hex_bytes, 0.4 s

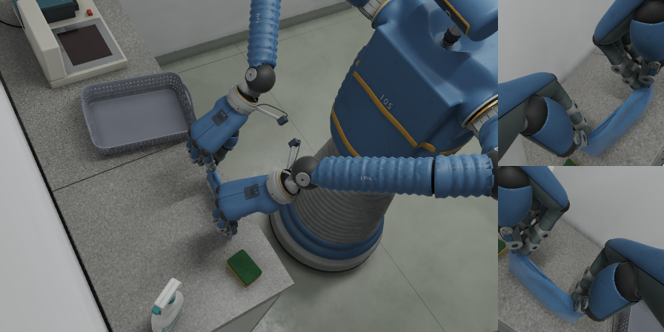R 84 1186 735, 1 100 0, -81 1 -58, 0, tips 26 67 198, 37 82 200, 7 82 199, -22 81 194. L 152 1186 567, 1 100 2, 99 -1 14, 0, tips 25 -66 197, 38 -81 200, 7 -82 198, -22 -81 194. Camera 2199, 14 84 52, 99 -16 0

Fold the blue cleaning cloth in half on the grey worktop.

80D7D07FB800800800FFF80080080080080080080080080080080080080F82A8087EF801816FFF800800800800800800800800800800800800
